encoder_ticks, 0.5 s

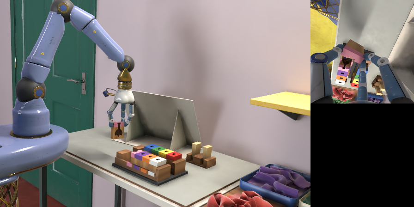R joints -5 18 -37 121 16 46 -31, 391 -170 174, -1 1 -100, 98 -18 -1, 36, tips 0 -56 148, 8 7 148, -9 6 148. Torso joints 574. Base. Camera -636 -1270 574, 73 65 -20, 67 -74 6
1986,2258,1622,3419,2225,2576,1696,36,0,-56,148,8,7,148,-9,6,148,574,0,0,2048

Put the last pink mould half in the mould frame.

2183,2333,1659,3344,2255,2577,1401,21,0,-42,147,5,-2,144,-5,-3,145,574,0,0,2048
